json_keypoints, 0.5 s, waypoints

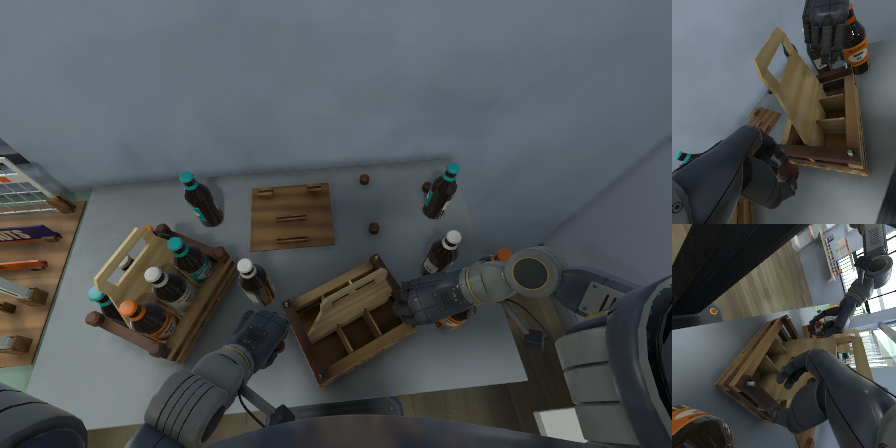R 267 -179 146, 40 11 -91, -36 93 -5, 30, tips 15 24 125, 24 69 125, 6 69 125, -10 40 66, -22 39 60. L 216 89 138, 3 -1 -100, -87 49 -3, 12, tips 15 -28 124, 16 -65 125, 6 -45 62, -10 -43 56, -22 -42 50. Base. Head -6 60. Camera 97 -7 773, 50 -5 -87, -10 -99 0
{"right": {"points": [219.2, -191.5, 255.5, 276.5, -201.8, 147.6, 258.4, -155.5, 145.1], "thumb": [15.0, 24.4, 124.6], "index": [23.6, 69.3, 125.2], "middle": [6.0, 69.1, 125.1], "ring": [-9.6, 40.4, 66.4], "little": [-21.6, 39.0, 59.9]}, "left": {"points": [211.8, 90.4, 258.0, 201.6, 97.0, 137.5, 229.5, 81.2, 138.6], "thumb": [14.9, -28.1, 124.0], "index": [15.6, -65.3, 125.3], "middle": [6.3, -45.0, 62.5], "ring": [-9.9, -43.2, 55.7], "little": [-21.8, -41.8, 50.4]}, "base": [0.0, 0.0, 0.000], "head": [-0.100, 1.050]}

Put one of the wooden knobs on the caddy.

{"right": {"points": [219.2, -191.6, 255.9, 276.5, -202.1, 148.0, 258.3, -155.6, 145.5], "thumb": [15.2, 24.5, 124.7], "index": [23.6, 68.8, 125.2], "middle": [5.9, 69.1, 125.0], "ring": [-9.7, 40.5, 65.6], "little": [-21.3, 39.1, 59.5]}, "left": {"points": [164.8, 58.8, 260.9, 160.2, 62.8, 140.7, 176.0, 50.5, 141.3], "thumb": [16.1, -38.8, 121.5], "index": [17.1, -54.8, 122.6], "ring": [-10.3, -42.5, 56.0], "little": [-21.4, -41.8, 50.4]}, "base": [0.1, 0.0, 0.000], "head": [-0.102, 1.049]}
